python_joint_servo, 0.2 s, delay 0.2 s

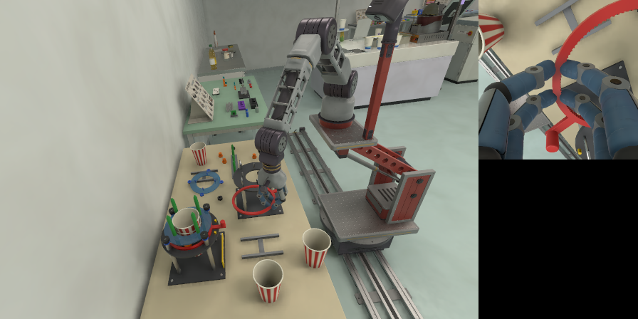R joints -50 48 86 0 45 77, 647 489 213, 1 1 -100, 89 -45 1, 2, tips 19 -9 145, 18 9 146, -18 8 146, -18 -9 146. Torso joints 501. Base. Camera 739 1102 830, 1 -83 -56, -99 6 -11
arm.servo_j([-0.868, 0.833, 1.507, -0.003, 0.789, 1.341])
arm.gripper.move(0.002)
arm.move_thumb(0.019, -0.009, 0.145)
arm.move_index(0.018, 0.009, 0.146)
arm.move_middle(-0.018, 0.008, 0.146)
arm.move_ring(-0.018, -0.009, 0.146)
torso.move(0.501)
base.move(0.000, 0.000, 0.000)

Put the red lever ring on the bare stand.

arm.servo_j([-0.865, 0.797, 1.513, 0.000, 0.822, 1.405])
arm.gripper.move(0.000)
arm.move_thumb(0.018, 0.015, 0.131)
arm.move_index(0.018, -0.026, 0.123)
arm.move_middle(-0.018, -0.026, 0.122)
arm.move_ring(-0.018, 0.025, 0.123)
